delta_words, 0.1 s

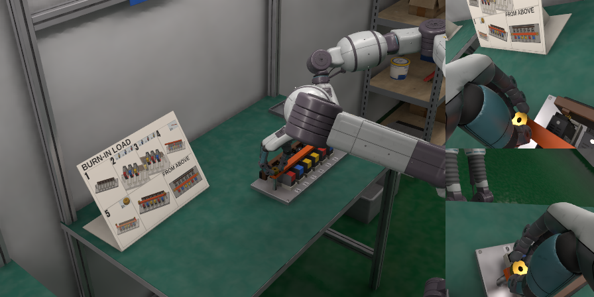R 366 1069 1795, 0 100 1, 10 1 -100, 18, tips 22 38 153, 34 75 154, 9 77 154. L 143 1068 1538, 0 100 -1, 96 0 27, 17, tips 23 -39 153, 33 -76 154, 8 -76 154. Base. Camera 1176, -2 54 84, 100 3 0

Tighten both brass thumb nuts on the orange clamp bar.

R up 1 near 1 cw 28 close 15t501521493i499493498m499490496 L left 1 up 1 near 1 tipaway 1 cw 28 close 15t501478493i499508497m500509496 B500500500
